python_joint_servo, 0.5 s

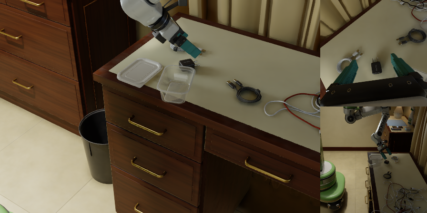R joints -2 112 122 127 -36 -58 66, 695 -312 86, 55 -42 -72, -61 -79 0, 94. Torso joints 330. Camera -319 -884 760, 65 44 -62, 55 -83 -1
arm.servo_j([-0.037, 1.957, 2.127, 2.221, -0.636, -1.009, 1.158])
arm.gripper.move(0.094)
torso.move(0.330)

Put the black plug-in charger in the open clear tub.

arm.servo_j([-0.050, 1.893, 2.114, 2.209, -0.612, -1.050, 1.187])
arm.gripper.move(0.054)
